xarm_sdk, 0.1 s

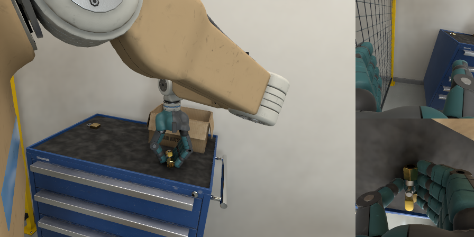R 333 -588 994, -6 -8 -99, -43 -90 10, 25, tips 0 -36 182, 43 15 183, 14 15 183, -14 15 183, -43 15 183. L 564 334 995, 70 -71 -7, -69 -70 18, 156, tips 0 97 180, 43 -93 183, 14 -93 183, -14 -93 183, -43 -93 183. Camera -247 -195 1381, 78 -54 -32, -53 -84 11
right.set_servo_cartesian([332.9, -587.7, 994.2, 174.4, 1.2, -25.4])
right.set_gripper_position(134)
right.move_thumb(0.0, -35.7, 182.4)
right.move_index(42.7, 14.8, 182.8)
right.move_middle(14.2, 14.8, 182.8)
right.move_ring(-14.2, 14.9, 182.8)
right.move_little(-42.7, 14.8, 182.8)
left.set_servo_cartesian([563.5, 333.8, 995.3, 111.7, -78.7, 23.2])
left.set_gripper_position(850)
left.move_thumb(0.0, 96.6, 180.2)
left.move_index(42.7, -93.4, 183.4)
left.move_middle(14.2, -93.4, 183.4)
left.move_ring(-14.2, -93.4, 183.4)
left.move_little(-42.7, -93.4, 183.4)

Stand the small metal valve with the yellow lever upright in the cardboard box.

right.set_servo_cartesian([333.0, -588.4, 999.1, 174.3, 1.1, -25.4])
right.set_gripper_position(53)
right.move_thumb(0.0, -18.2, 178.4)
right.move_index(42.7, 6.4, 179.5)
right.move_middle(14.2, 6.4, 179.5)
right.move_ring(-14.2, 6.4, 179.5)
right.move_little(-42.7, 6.4, 179.4)
left.set_servo_cartesian([563.3, 334.0, 995.3, 111.3, -78.8, 23.6])
